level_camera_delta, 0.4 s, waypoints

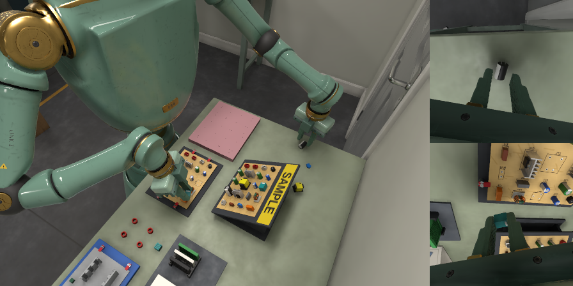R -70 712 386, 41 91 -6, 16 -1 99, 18. L 311 744 606, -1 100 0, 70 0 -71, 27. Base. Camera 1585, 1 79 62, 100 -1 0

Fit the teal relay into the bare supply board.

R519506545500528501495 L500500500 B500500500
